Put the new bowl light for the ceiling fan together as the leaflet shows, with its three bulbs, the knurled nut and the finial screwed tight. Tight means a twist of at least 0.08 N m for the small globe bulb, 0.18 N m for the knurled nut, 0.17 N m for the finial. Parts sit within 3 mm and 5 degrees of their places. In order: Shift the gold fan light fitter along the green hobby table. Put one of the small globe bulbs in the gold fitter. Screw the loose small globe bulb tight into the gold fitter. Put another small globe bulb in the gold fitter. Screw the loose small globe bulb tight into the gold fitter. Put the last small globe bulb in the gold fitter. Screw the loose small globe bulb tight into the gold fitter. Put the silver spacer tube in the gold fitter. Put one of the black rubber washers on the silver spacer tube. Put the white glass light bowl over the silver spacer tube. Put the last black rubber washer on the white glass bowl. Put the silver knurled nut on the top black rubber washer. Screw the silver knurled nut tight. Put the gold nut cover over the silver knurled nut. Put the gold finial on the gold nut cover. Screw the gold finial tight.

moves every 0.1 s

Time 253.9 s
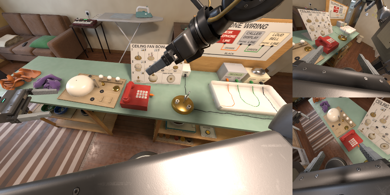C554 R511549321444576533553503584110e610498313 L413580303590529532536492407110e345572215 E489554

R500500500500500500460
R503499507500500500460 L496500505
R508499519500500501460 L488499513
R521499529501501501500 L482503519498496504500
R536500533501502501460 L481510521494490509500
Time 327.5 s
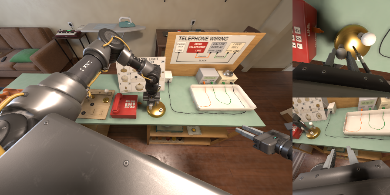C553 R620623294476564573595500531035e656555188 L511658352499600500600501496033e464550353 E522553

L500500500499564500500
L500500500500564500500e500501500
L500500500500564500500e500502500
L500500500499563500500e500501500
L500500500499563500500e500501500
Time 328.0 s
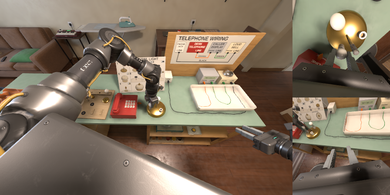C553 R620623294476564573595500531035e656555188 L511658352499600500540500408033e464550353 E522553

L500500500500563500500e500501500
L500500500499563500500e498503501
L500500500499563500500
L500500500499563500500e499499501
L500500500499563500500
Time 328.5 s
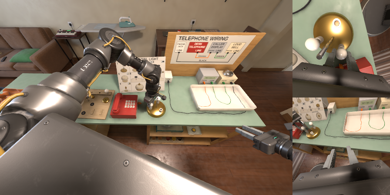C553 R620623294476564573595500531035e656555188 L511659352499600500428499431033e464550353 E522553

L500500500499564500500
L500500500499559500508
L500500500499539500500
hold
hold
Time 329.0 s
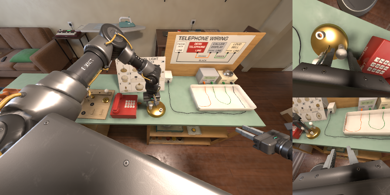C553 R620623294476564573595500531035e656555188 L511659352499600500400499492041e466546352 E522553

hold
hold
L500500500501478500500
L500500500501455500500
L499500500500443500500
L499500500500442500500
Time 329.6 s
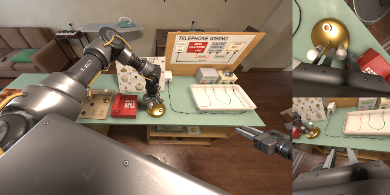C553 R620623294476564573595500531035e656555188 L511659352499600500417499445041e464550353 E522553

L499500500501443500500
L500500500501443500500
L500500499500442500500
L500500500500442500500
L499501500501442500500
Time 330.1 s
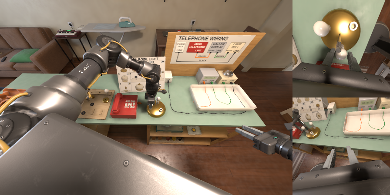C553 R620623294476564573595500531035e656555188 L511659352499600500501500400041e460557354 E522553

L500500500501441500500e495510500
L500500500501442500500
L500500500500442500500
L499501500500442500500
L500500500500442500500
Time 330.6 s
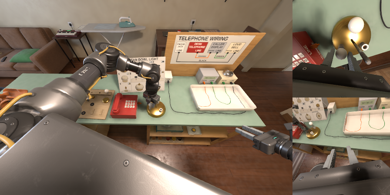C553 R620623294476564573595500531035e656555188 L511659352499600500580500440041e457563354 E522553

L500500500501442500500e499508499
L500500500501443501500e502498500
L500500499500443500500
L500500499500442500497e501499500
L500499500500442500500e500499500
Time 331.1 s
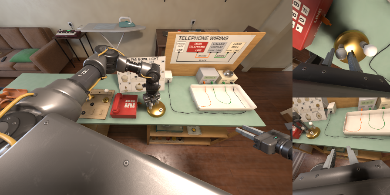C553 R620622294476564573595500531035e656555188 L511658352499600500593501537041e456564354 E522553

L500500500500446500500e502498500
L499501500500464500497
hold
L500500500500498500497
hold
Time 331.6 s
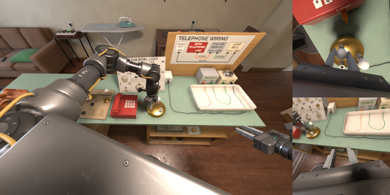C553 R620623294476564573595500531035e656555188 L511659352499600500555500584033e456565354 E522553

L500500500500500500497
hold
hold
L500500500500522500500
L500500500500545500500
L500500500500557500500e506485501
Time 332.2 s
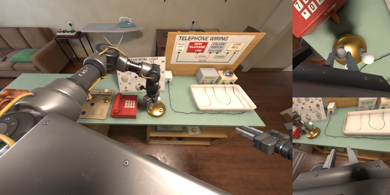C553 R620623294476564573595500531035e656555188 L511659352499600500582500557032e457563354 E522553

L500500500500557500500
L500500500499558500500
L500500500499559500500
L500500500500558500500
L500500500500558500500
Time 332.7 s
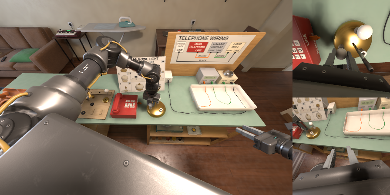C553 R620622294476564573595500531035e656555188 L511658352499600500595500469032e460556354 E522553

L500500500500557500500e510486500
L500500500500557500500
L500500500500558500500
L500500500499558500500
L500500500499559500500e503494500
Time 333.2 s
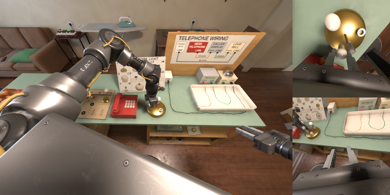C553 R620623294476564573595500531035e656555188 L511659352499600500516500401034e464550353 E522553

L500500500500558500500e501498500
L500500499500559500500e499501501
L500500499499558500508
L500500499499559500500e500500500
L500500499499559500500
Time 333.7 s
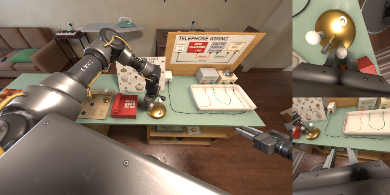C553 R620623294476564573595500531035e656555188 L511659352499600500432500427033e464550353 E522553

L500500499499559500500
L499500499499555501508
L499500499500536501500
L498500499500516500500
hold
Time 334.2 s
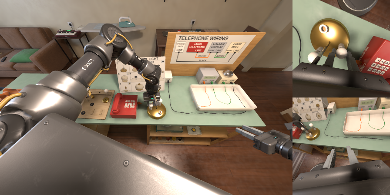C553 R620623294476564573595500531035e655555188 L511659352500600501400500492034e467546352 E522553

hold
hold
L498500499499499501514
L498499499499499501511
L499499500
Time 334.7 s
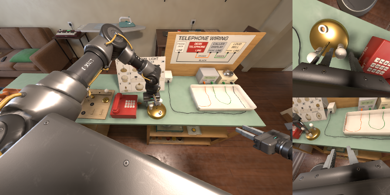C553 R620623294476564573595500531035e656555188 L511659352499600500400499491046e467546352 E522553

hold
hold
L501500500
hold
hold
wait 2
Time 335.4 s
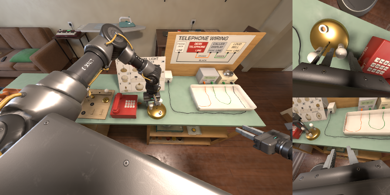C553 R620623294476564573595500531035e656555188 L511659352499600500400499491044e467546352 E522553

hold
hold
hold
L498500500
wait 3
L500486500
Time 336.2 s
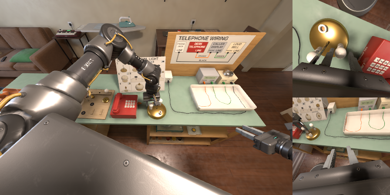C553 R620623294476564573595500531035e656555188 L510659352499600500400499491044e467546352 E522553

L496474501501497500500
L480470508501483500500
L461475516500468500500
L451481521500457500500e440499507
L449487522500452500500
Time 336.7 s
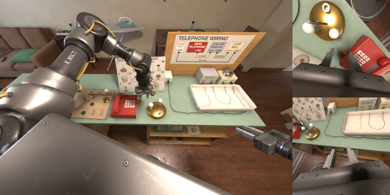C553 R620623294476564573595500531035e656555188 L496646358499600500415500447044e450539354 E522553

L451492521500449500500
L456492519500449500500
L460493517500449500500
L462494516501449500500
L461496516501449500500
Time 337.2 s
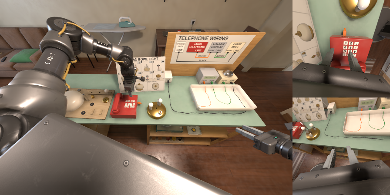C553 R620623294476564573595500531035e656555188 L474642367500600500489500401044e425541353 E522553

L462496516500450500500
L462497517500449500500e471501492
L462497517500448501500
L464497516501449501500
L463498515500449500500
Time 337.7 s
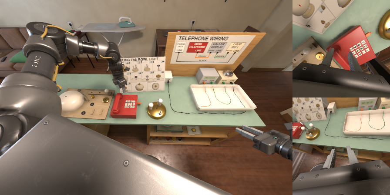C553 R620623294476564573595500531035e656555188 L455641376499600500571501429044e410543349 E522553

L462499516501449500500
L461501517501449500500
L460502517500449500500
L459503517500449500500
L457504519501449500500e484507491
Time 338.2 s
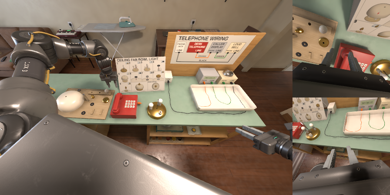C553 R620623294476564573595500531035e656555188 L435642384500600500599500512044e398547344 E522553

L454508519501450501500e487506493
L454515520500452500500
L457521518500458500500
L469524513500468500500
L484522507501480500500
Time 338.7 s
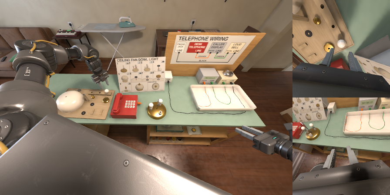C553 R620623294476564573595500531035e656555188 L415651392500600499567500574044e395554342 E522553

L495514502501491500500
hold
hold
hold
hold
hold
